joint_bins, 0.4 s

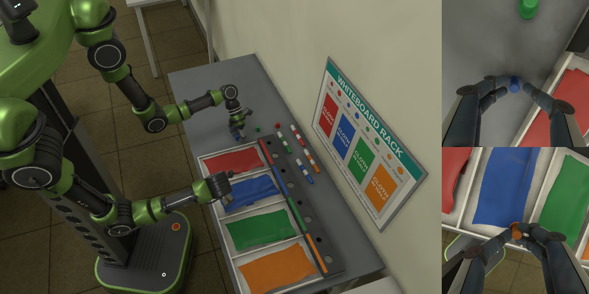R joints -23 8 97 37 -107 67, 479 19 87, 25 12 -96, 76 -64 12, 3, tips 0 -12 145, 12 11 146, -12 7 146. L joints 34 7 88 40 -89 97, 480 404 20, 0 0 -100, 64 -77 1, 24, tips 0 21 146, 12 -21 146, -12 -20 147. Torso joints 648. Base. Camera 622 -603 1227, -14 60 -78, 99 15 -6

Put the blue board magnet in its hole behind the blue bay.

128 128 128 128 128 128 0 128 128 128 128 128 128 128 128 128 128 128 128 128 128 128 18 128 123 128 128 132 128 128 133 128 128 128 128 128
